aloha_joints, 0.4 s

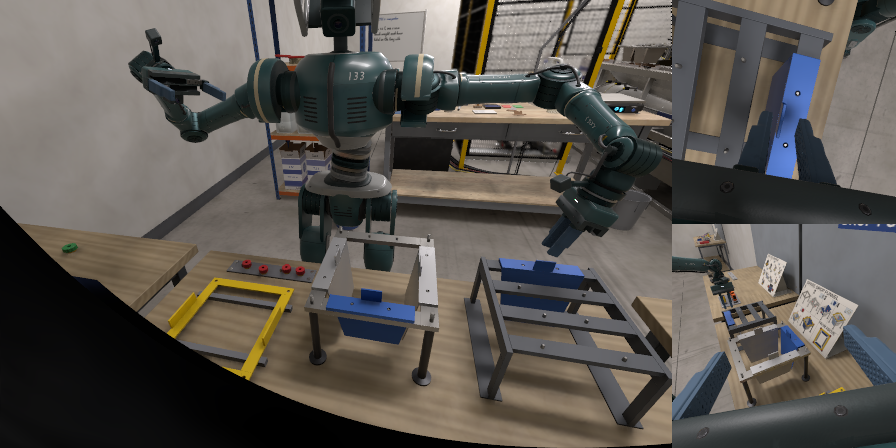R joints -7 67 42 127 -47 65 -41, 344 -249 521, 39 89 -23, 92 -36 15, 110. L joints 54 95 -69 89 -69 77 -99, 337 527 221, 1 -30 -95, -100 -2 0, 24. Torso joints 490. Base. Camera 963 224 613, -83 -23 -52, -25 97 -4
[0.949, 1.655, -1.211, 1.548, -1.198, 1.348, -1.730, 0.21, -0.122, 1.163, 0.737, 2.219, -0.820, 1.139, -0.717, 1.00, 0.490, 0.000, 0.000, 0.000]

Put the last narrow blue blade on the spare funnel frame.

[0.905, 1.623, -1.251, 1.519, -1.196, 1.268, -1.759, 0.21, -0.122, 1.162, 0.738, 2.219, -0.820, 1.140, -0.717, 1.00, 0.490, 0.000, 0.000, 0.000]
